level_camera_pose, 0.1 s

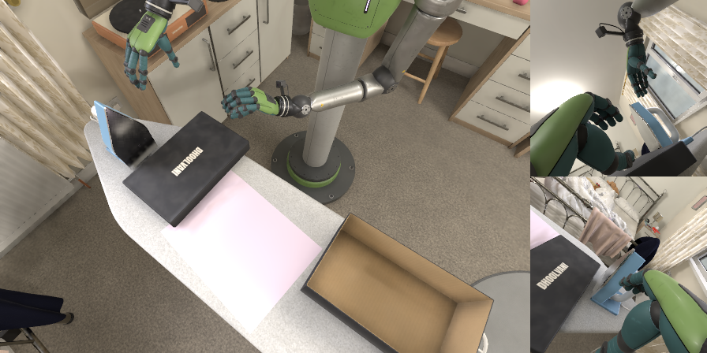R -290 507 569, -8 99 -11, -59 -14 -79, 96, tips 15 -12 123, 21 106 124, 4 106 125, -12 107 121, -28 105 102. L -116 621 544, -92 27 -28, 26 96 8, 47, tips 15 -16 124, 21 -78 125, 4 -78 125, -12 -78 121, -28 -80 109. Camera 1588, -2 89 46, 100 2 0
R428627392492599489441486421096t500500500i500500500m500500500r500500500l500500500 L471655386408527472526596508047t500500500i500500500m500500500r500500500l500500500

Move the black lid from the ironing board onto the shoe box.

L470661387407524471523597508046t499500500m500500501
